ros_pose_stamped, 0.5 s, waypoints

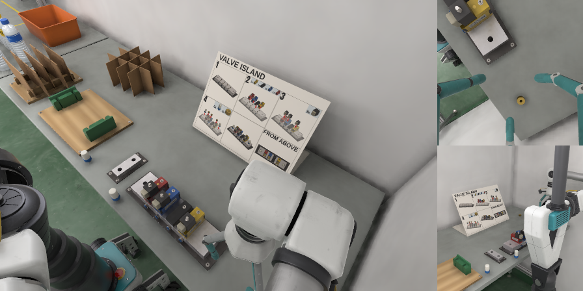R 296 -472 132, 1 2 -100, 46 -89 -2, 95, tips 0 -54 200, 47 27 200, -46 27 200. Base. Camera 134 -532 696, 51 42 -75, 65 -76 2
pose: {position: {x: 0.2957, y: -0.4718, z: 0.1322}, orientation: {x: -0.972, y: -0.234, z: -0.007, w: 0.010}}
gripper: {position: 0.0947}
thumb: {thumb_x: 0.0000, thumb_y: -0.0536, thumb_z: 0.1999}
index: {index_x: 0.0469, index_y: 0.0269, index_z: 0.1997}
middle: {middle_x: -0.0465, middle_y: 0.0268, middle_z: 0.1997}
base: {forward: 0.0000, left: 0.0000, turn_left: 0.000}

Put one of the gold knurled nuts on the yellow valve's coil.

pose: {position: {x: 0.2826, y: -0.5372, z: 0.0966}, orientation: {x: -0.998, y: -0.060, z: 0.002, w: 0.003}}
gripper: {position: 0.0497}
thumb: {thumb_x: 0.0000, thumb_y: -0.0286, thumb_z: 0.1999}
index: {index_x: 0.0263, index_y: 0.0153, index_z: 0.1998}
middle: {middle_x: -0.0258, middle_y: 0.0151, middle_z: 0.1997}
base: {forward: 0.0000, left: -0.0001, turn_left: 0.000}
